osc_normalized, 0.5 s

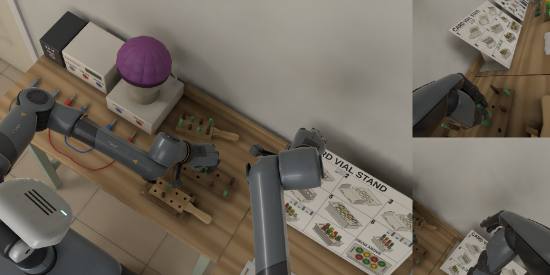R 520 -312 467, 0 0 -100, 100 0 0, 96, tips 17 -13 122, 29 106 123, 6 107 125, -18 107 121. L 520 -121 108, 5 -6 -100, -74 67 -7, 2, tips 17 -38 123, 24 -56 125, 6 -57 124, -14 -42 57. Camera 34 -280 1439, 39 14 -91, 53 -85 9

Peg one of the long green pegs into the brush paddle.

[0.000, 0.000, 0.000, 0.000, 0.000, 0.000, -1.00, 0.000, 0.000, 0.000, 0.000, 0.000, 0.000, 0.000, 0.000, 0.000, 0.000, 0.000, 0.000, -0.438, 0.383, 0.002, 0.000, 0.000, 0.000, 1.00, 0.000, 0.000, 0.000, 0.000, 0.000, 0.000, 0.000, 0.000, 0.000, 0.000, 0.000, 0.000]
